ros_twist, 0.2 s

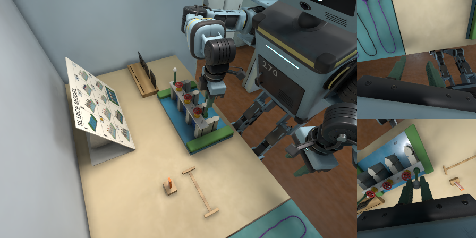R 474 10 250, 1 -1 -100, 26 97 0, 17. L 363 328 232, -1 0 -100, -39 -92 0, 48. Base. Camera 789 382 757, -28 -54 -79, -90 44 1

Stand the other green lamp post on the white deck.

right_twist: {linear: {x: 0.005, y: 0.010, z: -0.055}, angular: {x: 0.00, y: 0.00, z: 0.00}}
right_gripper: {position: 0.000}
left_twist: {linear: {x: 0.000, y: 0.000, z: 0.000}, angular: {x: 0.00, y: 0.00, z: 0.00}}
left_gripper: {position: 0.048}
cmd_vel: {linear: {x: 0.000, y: 0.000}, angular: {z: 0.00}}
